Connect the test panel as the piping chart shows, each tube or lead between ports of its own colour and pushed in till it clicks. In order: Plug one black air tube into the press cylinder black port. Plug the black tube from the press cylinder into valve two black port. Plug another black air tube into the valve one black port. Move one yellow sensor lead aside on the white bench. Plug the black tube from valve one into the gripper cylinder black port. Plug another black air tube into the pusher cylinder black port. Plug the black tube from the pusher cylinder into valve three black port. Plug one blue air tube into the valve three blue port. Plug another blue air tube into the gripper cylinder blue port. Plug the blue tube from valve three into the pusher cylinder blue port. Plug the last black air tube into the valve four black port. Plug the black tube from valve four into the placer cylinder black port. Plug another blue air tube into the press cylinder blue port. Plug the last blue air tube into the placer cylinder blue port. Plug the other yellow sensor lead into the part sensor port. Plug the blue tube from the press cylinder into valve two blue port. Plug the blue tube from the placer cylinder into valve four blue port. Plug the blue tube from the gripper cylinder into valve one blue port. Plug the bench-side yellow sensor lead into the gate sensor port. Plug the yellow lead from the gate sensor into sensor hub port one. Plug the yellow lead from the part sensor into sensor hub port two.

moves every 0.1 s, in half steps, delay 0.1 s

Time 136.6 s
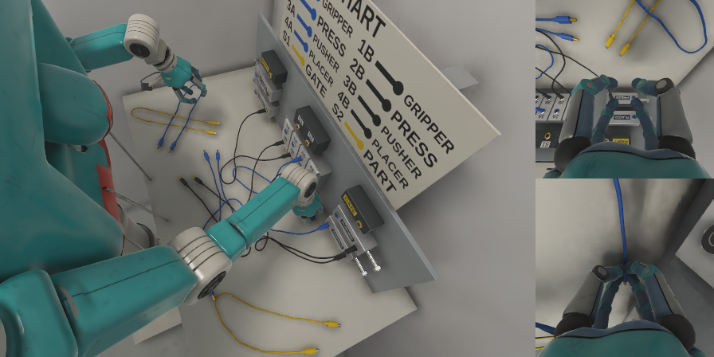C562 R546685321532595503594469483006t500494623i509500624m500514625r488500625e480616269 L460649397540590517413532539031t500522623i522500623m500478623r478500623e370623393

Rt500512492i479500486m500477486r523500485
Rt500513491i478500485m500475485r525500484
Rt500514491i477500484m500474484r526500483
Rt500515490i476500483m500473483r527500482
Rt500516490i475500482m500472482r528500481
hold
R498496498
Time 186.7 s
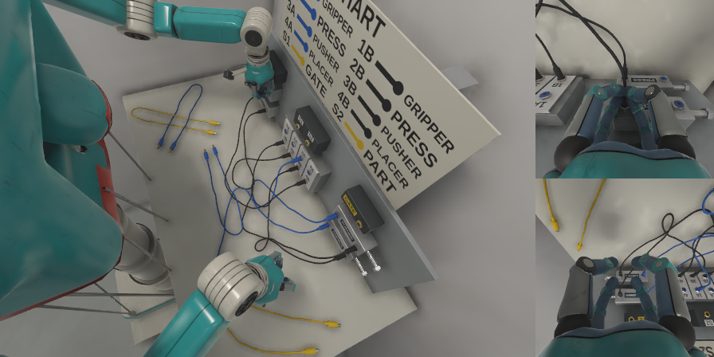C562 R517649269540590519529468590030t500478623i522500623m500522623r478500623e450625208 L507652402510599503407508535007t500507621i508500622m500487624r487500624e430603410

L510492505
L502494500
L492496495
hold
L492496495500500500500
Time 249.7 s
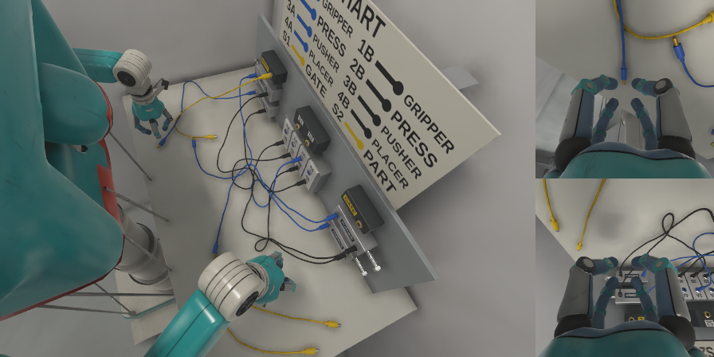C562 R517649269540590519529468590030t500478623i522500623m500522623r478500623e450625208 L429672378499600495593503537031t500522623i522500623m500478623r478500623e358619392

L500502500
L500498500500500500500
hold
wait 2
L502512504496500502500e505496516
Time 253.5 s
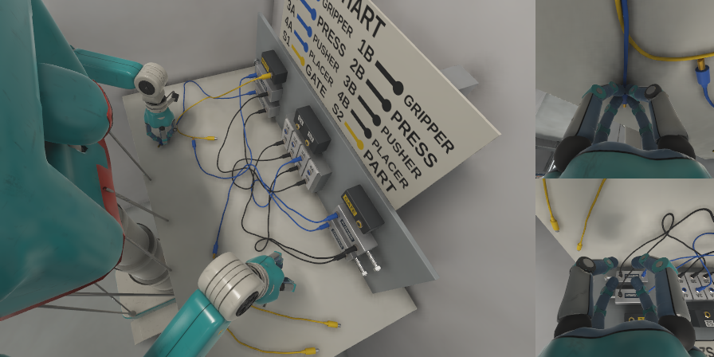C562 R517649269540590519529468590030t500478623i522500623m500522623r478500623e450625208 L431685380494598484592512538009t500509622i509500622m500487624r487500623e363620396

L511440493494474494500t500490494i488500493m499519489r519500489e485502485
L517424491493468491500m499519489e486504479
L523414488491464489500t500491495m499519489e492506477
L531412484489462489500m499519489e502510474
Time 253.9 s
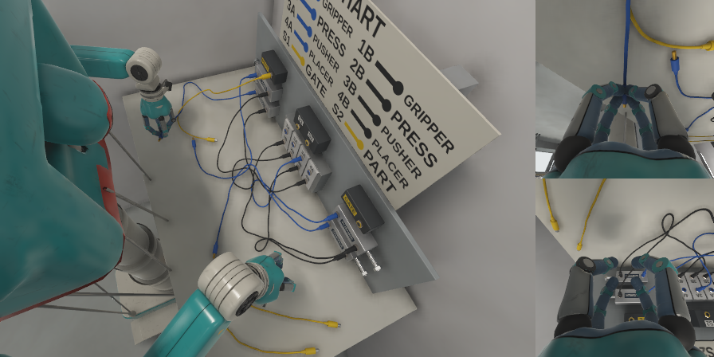C562 R517649269540590519529468590030t500478623i522500623m500522623r478500623e450625208 L434672379502598479583510555009t500509622i509500622m500487624r487500623e361620394

L533422485487464491500t500490494i485499491m498521487r522499487e510512473
L521452490490476495500t500491495i487499492m498519488r519499488e509508483
Lm498519488r519499488
Lm498519488r520499488
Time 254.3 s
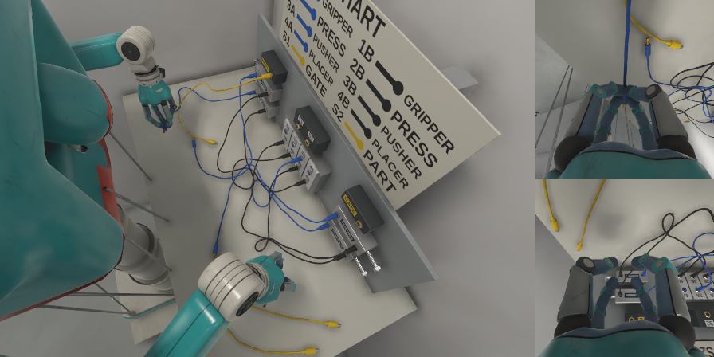C562 R517649269540590519529468590030t500478623i522500623m500522623r478500623e450624208 L439659376512596473570510571008t500508622i509500622m500487624r487500623e362622389

L500498500t499492496i488499493m498520488r520499488
Lt499492496i488499493m498520488r520499488
Lt499492496i488499493m498520488r520499488
L500498500t500491494i486500491m500518489r518500489
L502498500
hold
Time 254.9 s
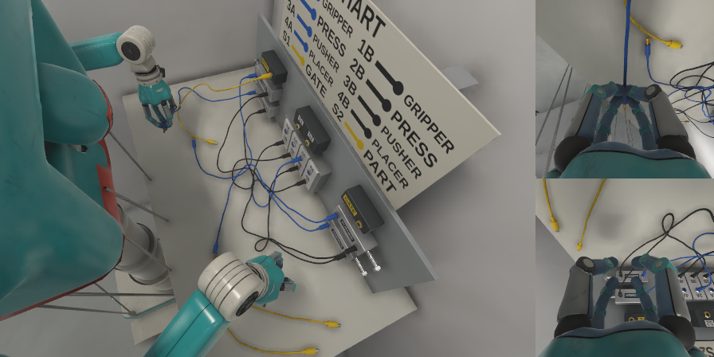C562 R517649269540590519529468590030t500478623i522500623m500522623r478500623e450624208 L439659376512596473570511570008t500508622i509500622m500487624r487500623e362622389

hold
hold
Le497494518
Le496480552
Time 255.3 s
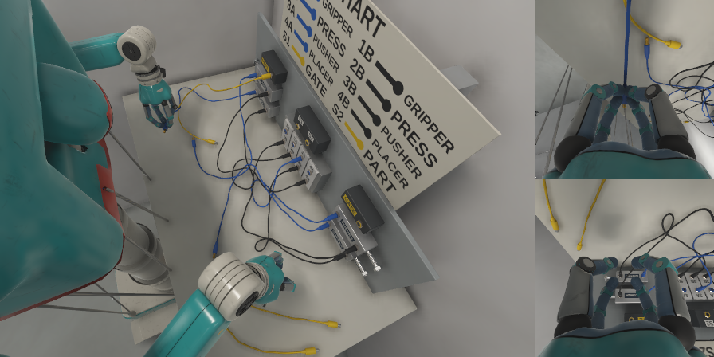C562 R517649269540590519529468590030t500478623i522500623m500522623r478500623e450624208 L440659376512596473570511570008t500508621i509500622m500487624r487500623e362622389

Le498466576
Le502460582
Le508456581
L500498502e514452579
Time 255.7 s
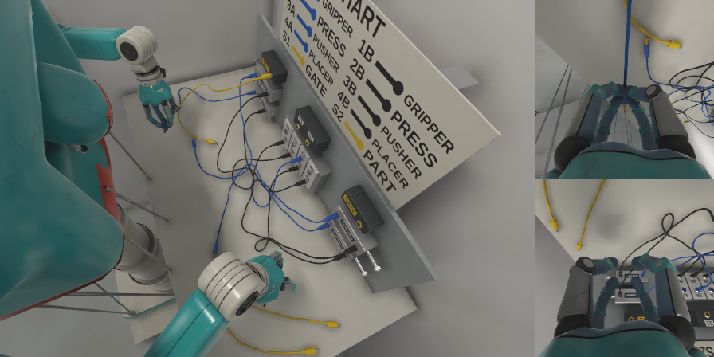C562 R517649269540590519529468590030t500478623i522500623m500522623r478500623e450624208 L440659375512595473570511570008t500508621i509500622m500487624r487500623e362616403

L500500500498500500500t500491495i485500490m500520488r519500488
hold
hold
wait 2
Li486500491m500518489r518500489e499506488
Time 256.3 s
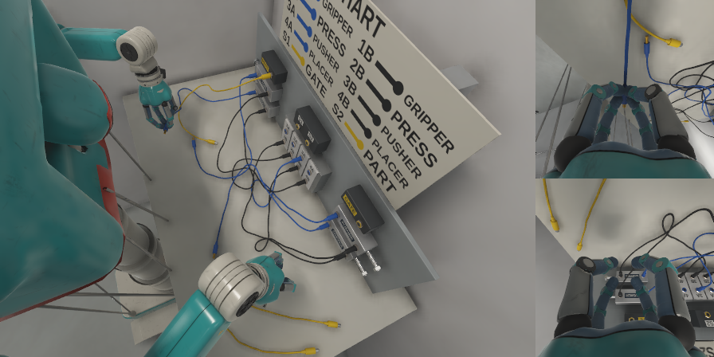C562 R517649269540590519530468590030t500478623i522500623m500522623r478500623e450624208 L440659375513595473570511570008t500508621i509500622m500487624r487500623e362616403

L498496500e497518464
L500496498e498526444
Le501528436
R500498500 Le503526436
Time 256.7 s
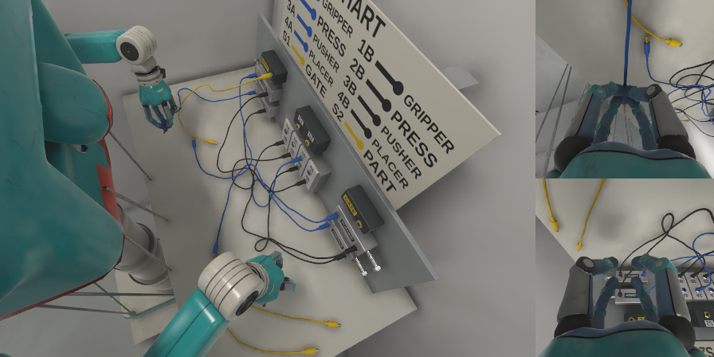C562 R517649269540590519529468590030t500478623i522500623m500522623r478500623e450624208 L440659375513595473570511570008t500508621i509500622m500487624r487500623e362619396

L498498500e505522440
Le503512464
hold
hold
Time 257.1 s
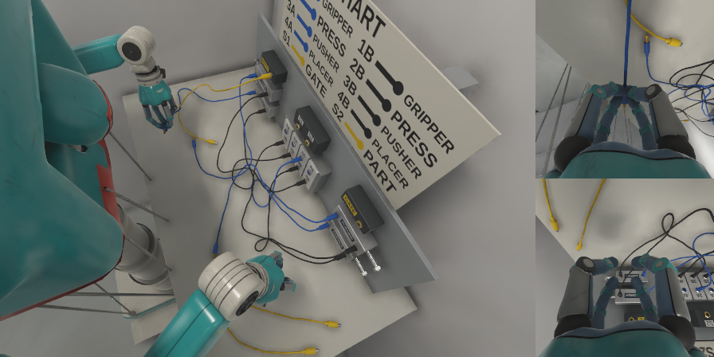C562 R517649269540590519529468590030t500478623i522500623m500522623r478500623e450625208 L440659375513595473570511570008t500508621i509500622m500487624r487500623e363624385

L502496496498500498500
L507492489496498494500
L518486473491498485500
L532478456484498477500
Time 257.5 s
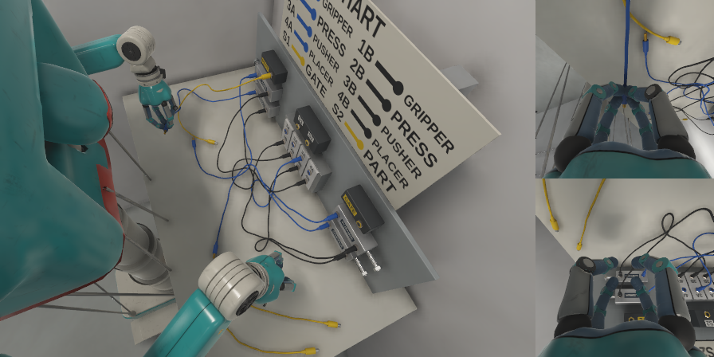C562 R517649270540590519529468590030t500478623i522500623m500522623r478500623e450625208 L441658374515595472570510571008t500508621i509500622m500487624r487500623e362624384

L548470446480498470500e505510460
L561464441478498468500e516514453
L573462440480498470500e533516460
L581460442482496477500e553518466
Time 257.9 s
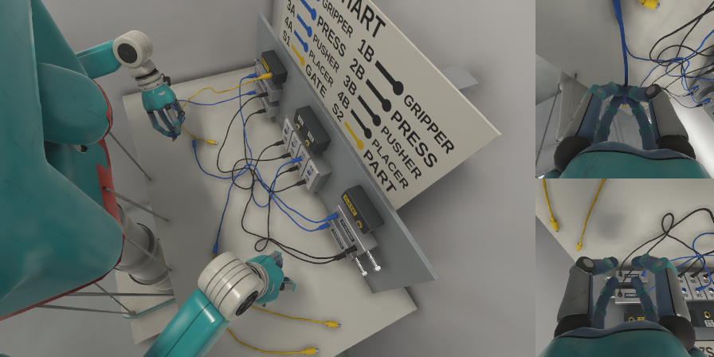C562 R517649269540590519529468590030t500478623i522500623m500522623r478500623e450625208 L451652363533585460570506571008t500508621i509500622m500487624r487500623e364626376

L590462447483490487500e575520468
L594464453484486499500e593516469
L589470463485476513500e601510466
L580476472486468523500e601504462
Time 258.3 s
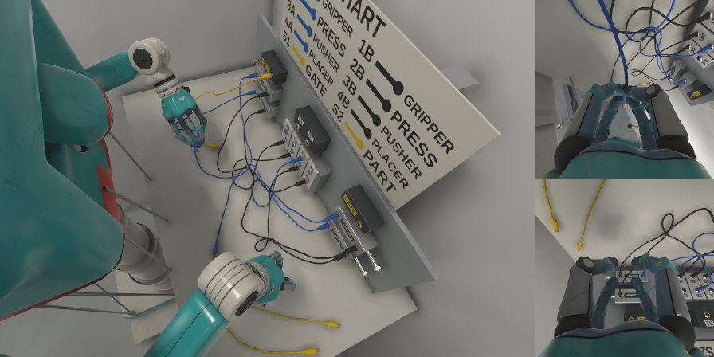C562 R517649269540590519529468590030t500478623i522500623m500522623r478500623e450625208 L470644351544576452566508574008t500508621i509500622m500487624r487500623e379629369

L566482481490468527500e589498465
L551486488492472523500
L533492493495480516500
L514496497497488510500
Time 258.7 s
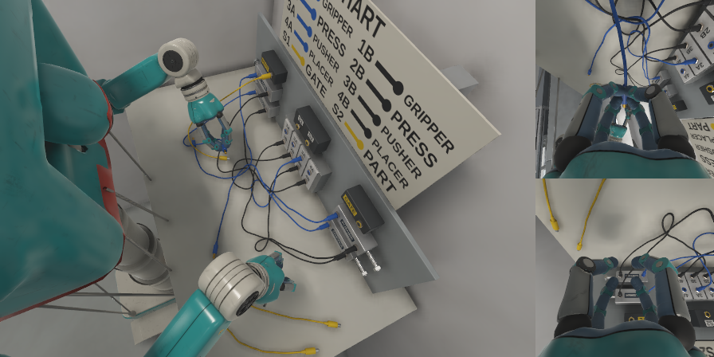C562 R517649269540590519529468590030t500478623i522500623m500522623r478500623e450624208 L485641347541579455546525585008t500508621i509500622m500487624r487500623e398629362

L504496500
hold
hold
hold
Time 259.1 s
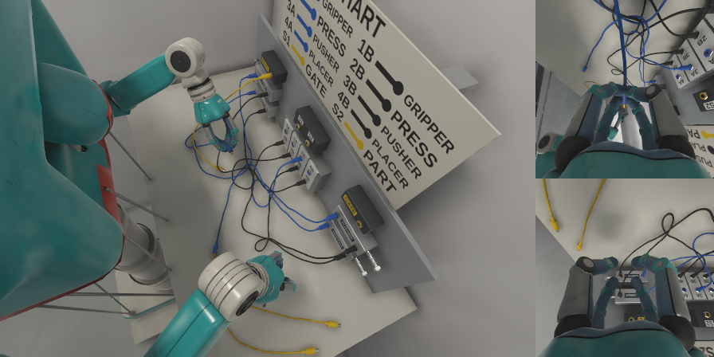C562 R517649269540590519529468590030t500478623i522500623m500522623r478500623e450625208 L487640346540581456540528587008t500508621i509500622m500487624r487500623e401629361

hold
hold
L498498500
hold
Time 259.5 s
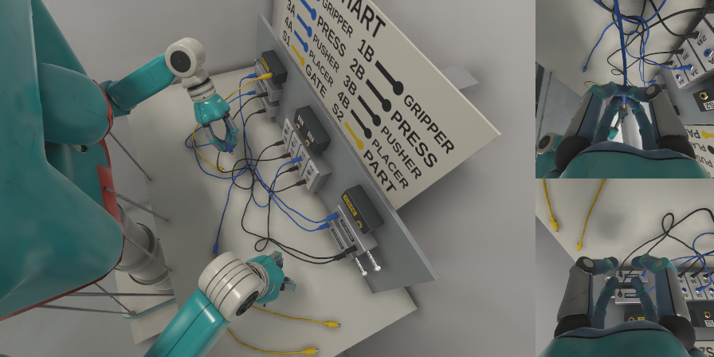C562 R517649269540590519529468590030t500478623i522500623m500522623r478500623e450625208 L487640346540581456540528587008t500508621i509500622m500487624r487500623e401629361

L498498500
hold
hold
hold
L500498500e498502532
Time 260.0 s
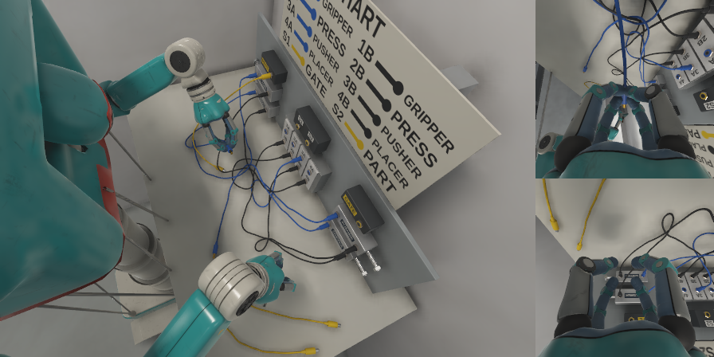C562 R517649269540590519529468590030t500478623i522500623m500522623r478500623e450625208 L486640346540581456540528587008t500508621i509500622m500487624r487500623e401629361

Le495502568
Le496498582
Le500492582
L500498500500500500500e502488582
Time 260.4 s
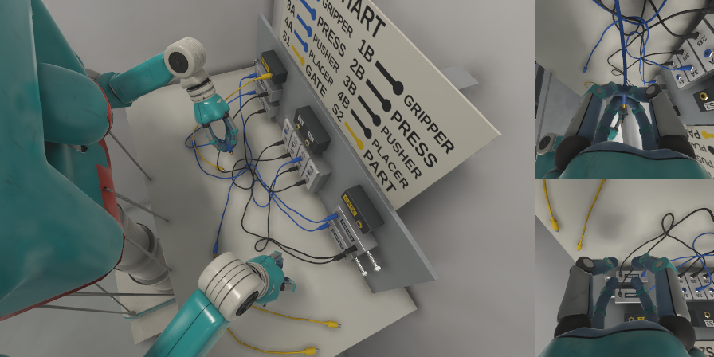C562 R517649269540590519529468590030t500478623i522500623m500522623r478500623e450624208 L487641346540581456540528587008t500508621i509500622m500487624r487500623e400629372

Le506484583
Le508478581
Le508476571
hold
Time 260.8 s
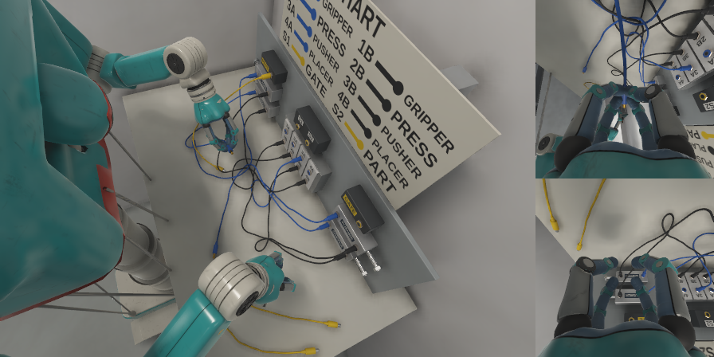C562 R517649269540590519529468590030t500478623i522500623m500522623r478500623e450625208 L487641346540581456540528587008t500508621i509500622m500487624r487500623e402625390

hold
hold
L498498500
hold
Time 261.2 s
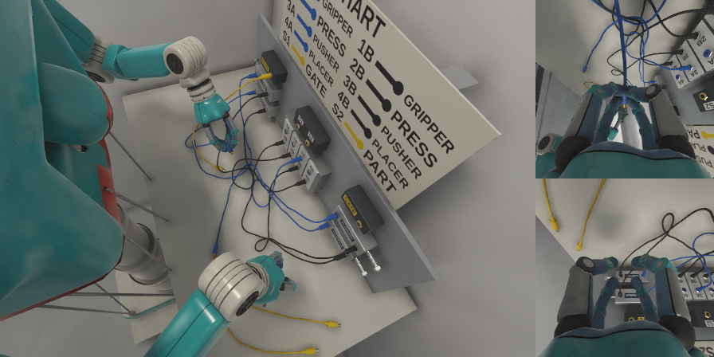C562 R517649269540590519529468590030t500478623i522500623m500522623r478500623e450624208 L487640346540581456540528587008t500508621i509500622m500487624r487500623e402623394

L500496500
L500490500
L502482500502496502500
L510474501501488508500
L514472499501484512500
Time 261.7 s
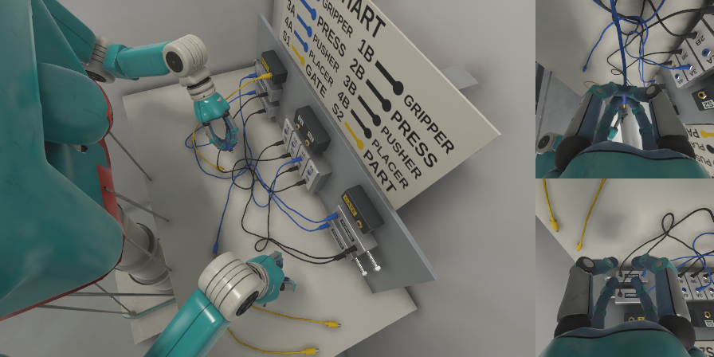C562 R517649269540590519529468590030t500478623i522500623m500522623r478500623e450624208 L487639347540581457539528588008t500508621i509500622m500487624r487500623e403623394

L508482499
hold
hold
hold
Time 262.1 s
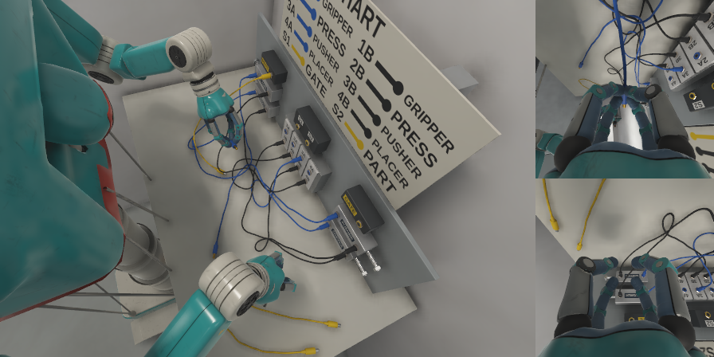C562 R517649269540590519529468590030t500478623i522500623m500522623r478500623e450624208 L489636347538583460531529590008t500508621i509500622m500487624r487500623e408623393

hold
L516490501499480512500
L528484502500460524500
L536486503500452526500
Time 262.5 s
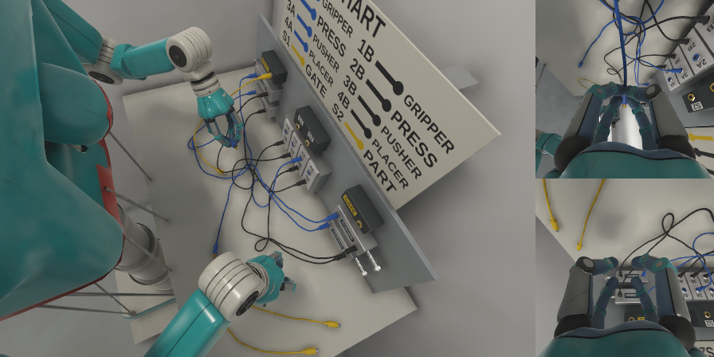C562 R517649270540590519529468590030t500478623i522500623m500522623r478500623e450624208 L490635347537584462525531592008t500508621i509500622m500487624r487500623e410623392

L536494505502450524500
L536500507502448524500
L535504509502448522500
L535510509502448520500
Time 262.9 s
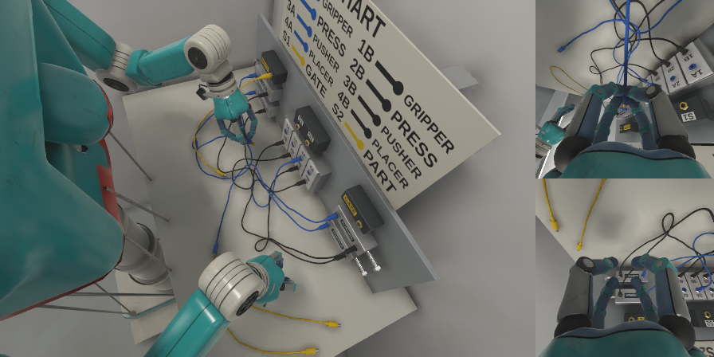C562 R517649269540590519529468590030t500478623i522500623m500522623r478500623e450624208 L497634348532591475484531594008t500508621i509500622m500487624r487500623e421621384

L533516509505448518500
L533522509505446516500
L533526509507446515500
L531534508507448513500
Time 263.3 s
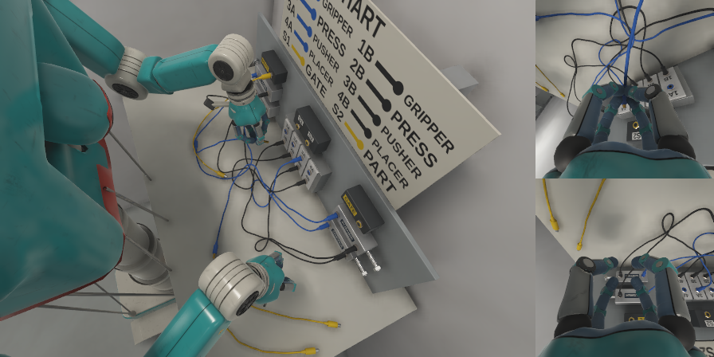C562 R517649269540590519529468590030t500478623i522500623m500522623r478500623e450624208 L505638350525596489445524580008t500508621i509500622m500487624r487500623e429618377

L529538508507450511500i485500490m500520488r519500488
L529544510507452509500i486500491m500518489r518500489
L529546510506456506500i485500490m500520488r519500488e523486486
L523544510504464504500e521486494
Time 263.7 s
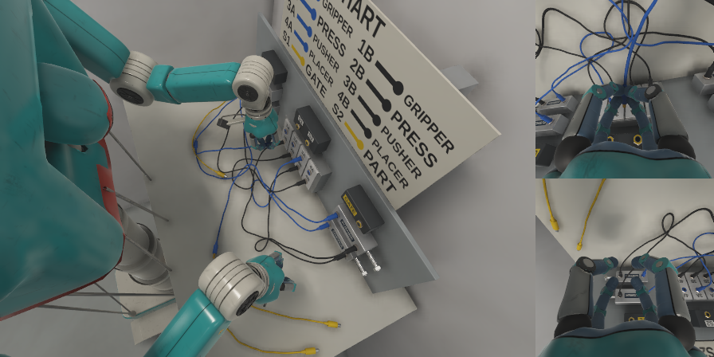C562 R517649269540590519529468590030t500478623i522500623m500522623r478500623e450624208 L511646352519598500420515558008t500508621i509500622m500487624r487500623e435615370

L519536510504472500500t500489494i483500489m500522487r522500487e514490495
L514522505502484500500t500491495i485500490m500520488r519500488
L506508502t500492495i486500491m500518489r518500489
hold
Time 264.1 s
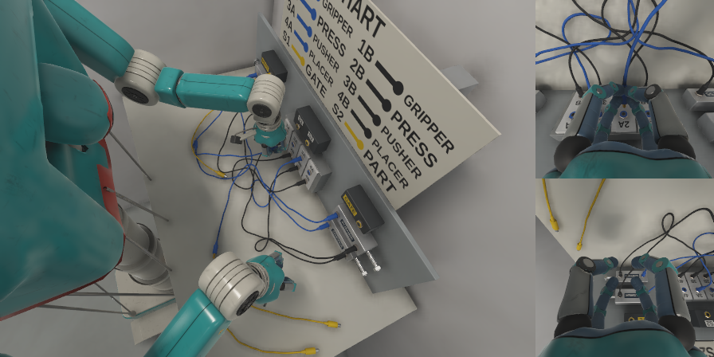C562 R517649269540590519529468590030t500478623i522500623m500522623r478500623e450625208 L516655355515599508407511536008t500508621i509500622m500487624r487500623e439613369

hold
hold
hold
hold
L510498503498498500500
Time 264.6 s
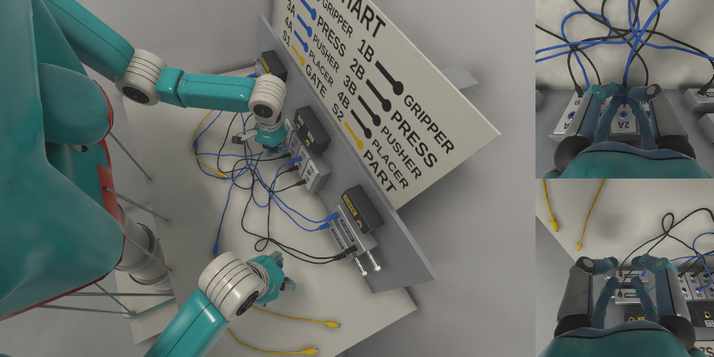C562 R517649269540590519529468590030t500478623i522500623m500522623r478500623e450625208 L516656355515599508407511536008t500508621i509500622m500487624r487500623e439613369

L522498506498496500500
L527498508498496500500
L527498510496498500500
L521500510498498500500
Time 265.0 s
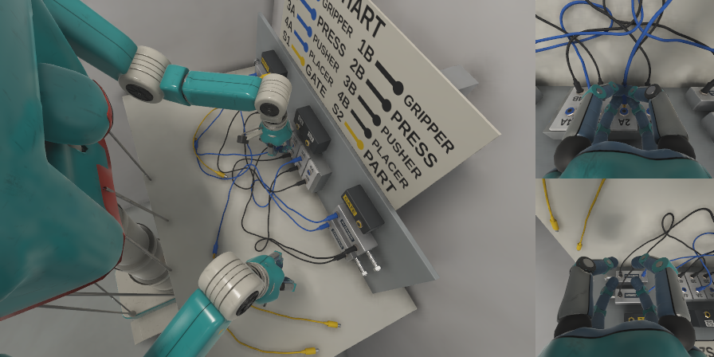C562 R517649269540590519529468590030t500478623i522500623m500522623r478500623e450625208 L520656356515599507407511534008t500508621i509500622m500487624r487500623e442610369

L515502507
L512500505
L508498503
hold
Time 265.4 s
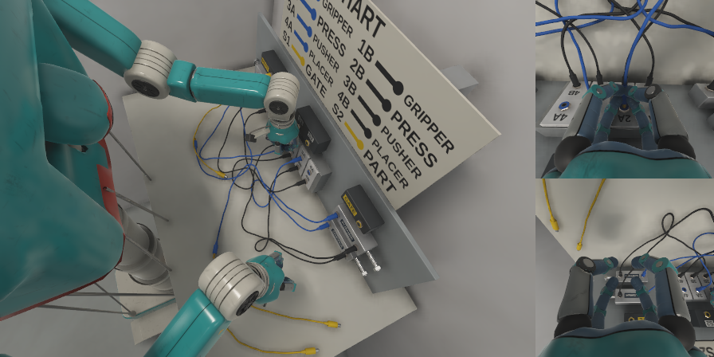C562 R517649269540590519529468590030t500478623i522500623m500522623r478500623e450625208 L524657358514599506406512533008t500508621i509500622m500487624r487500623e446607369

L502496500t500490495i484500490m500521488r520500488
L502496500500500500500t500489494i482500488m500523486r523500486
Lt500487492i480500486m500525484r525500484
Lm500525483
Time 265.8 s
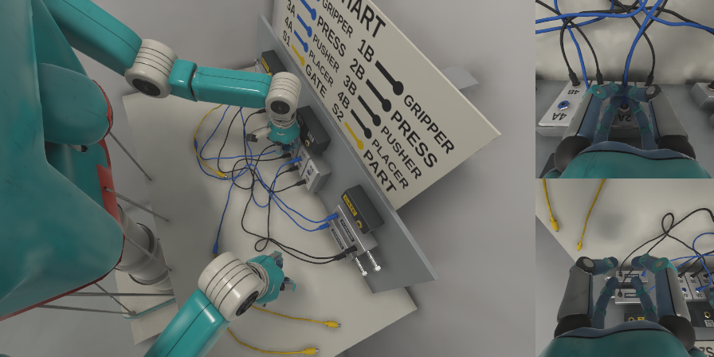C562 R517649269540590519529468590030t500478623i522500623m500522623r478500623e450625208 L525657358514599506406511533008t500508621i509500622m500487624r487500623e446606369

hold
L506496502
L510494505
L514492505
L517492507
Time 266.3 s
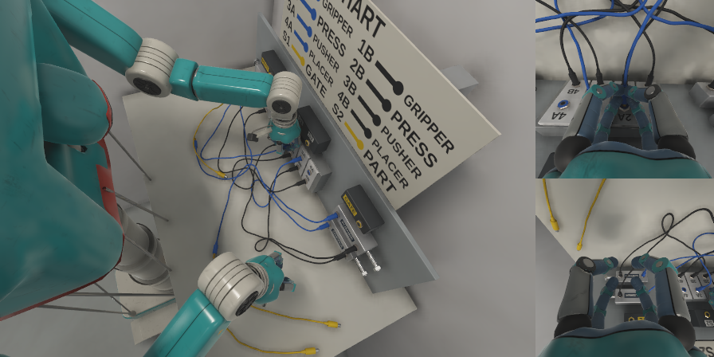C562 R517649269540590519529468590030t500478623i522500623m500522623r478500623e450625208 L525657358514599506406511533008t500507621i509500622m500487624r487500623e447605369

L517492507
L519492510
hold
hold
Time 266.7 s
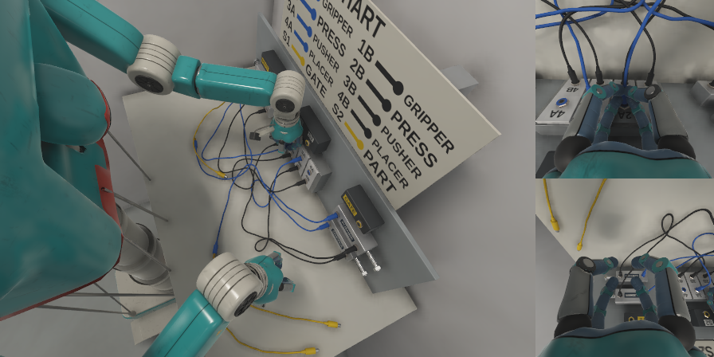C562 R517649269540590519529468590030t500478623i522500623m500522623r478500623e450625208 L527657359513599505406510533008t500507621i509500622m500487624r487500624e449603369

hold
L502494500
L492496495
L490498495
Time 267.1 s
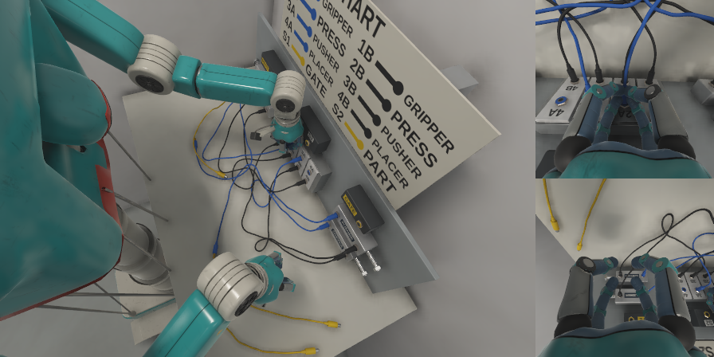C562 R517649269540590519529468590030t500478623i522500623m500522623r478500623e450625208 L527657359514599506406511533007t500507621i509500622m500487624r487500624e449604369

hold
hold
hold
hold
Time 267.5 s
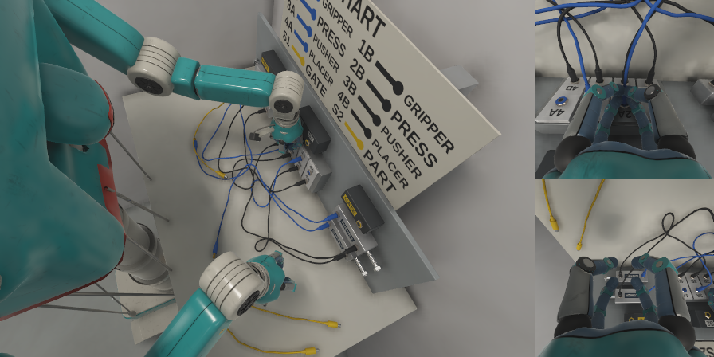C562 R517649270540590519530468590030t500478623i522500623m500522623r478500623e450625208 L527657359515599506406512533007t500507621i508500622m500487624r487500624e448605369

hold
L496498498t500491494i484500489m500522486r521500486
L498498498t500501499i496500496m500509494r508500494
Lt500512502i510500501m500495499r494500499
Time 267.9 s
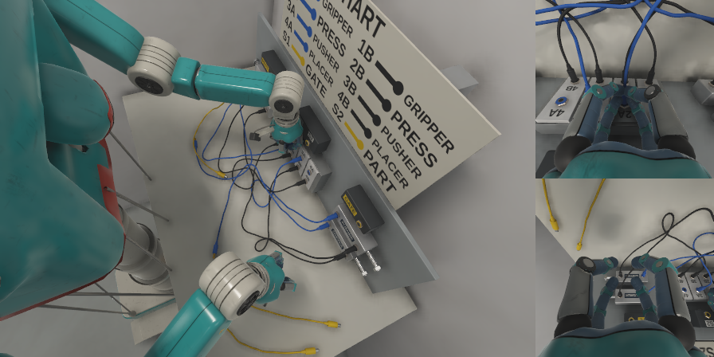C562 R517649270540590519530468590030t500478623i522500623m500522623r478500623e450625208 L527657359514599506406512533007t500507621i509500622m500487624r487500623e448605369

L494496498t500515503i514500502m500491500r490500500
L492494495t500516503i516500502m500489500r489500500
L490492497t500508501i509500502m500493501r493500501
L488480495498500498500t500502500i503500500m500497500
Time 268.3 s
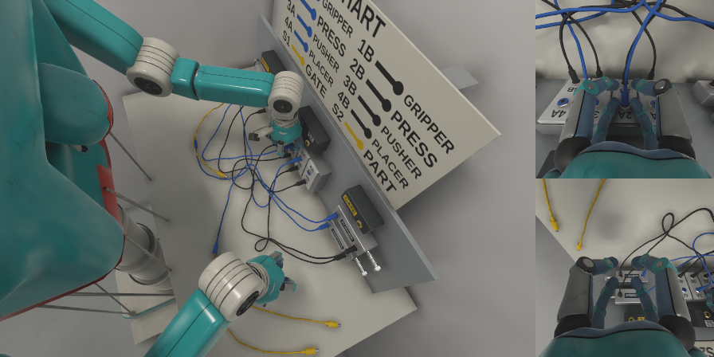C562 R517649269540590519529468590030t500478623i522500623m500522623r478500623e450625208 L526656358514599506406511533031t500523623i522500623m500479623r478500623e447605369

L484470495498502496500
L477456490496510494500
L469446488495518490500r501500500
L461446485495522484500
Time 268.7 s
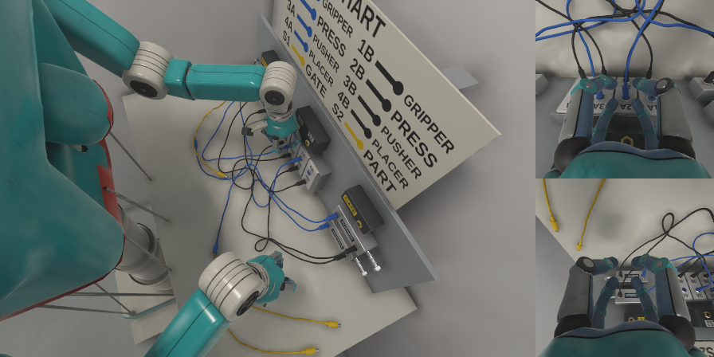C562 R517649269540590519529468590030t500478623i522500623m500522623r478500623e450625208 L522649356518598503409516537033t500523623i523500623m500477623r477500623e444609370

L453450486496526480500
L443458484496530480500
L437466485496534478500
L431480485500538480500
